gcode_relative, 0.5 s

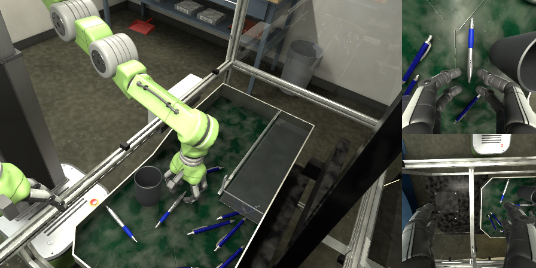R 573 -276 1108, 0 0 -100, 0 100 0, 126, tips 18 -74 147, 18 74 147, -18 74 147, -18 -74 147. L 670 87 885, -7 0 -100, -100 -1 7, 28, tips 18 22 147, 18 -22 147, -18 -22 146, -18 21 146. Camera 906 -329 1593, -32 63 -71, 83 54 11

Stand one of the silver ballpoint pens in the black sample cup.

T2 G91 G1 X-0.6 Y1.5 Z-11.5 A0.0 B0.0 C0.0 S28.2
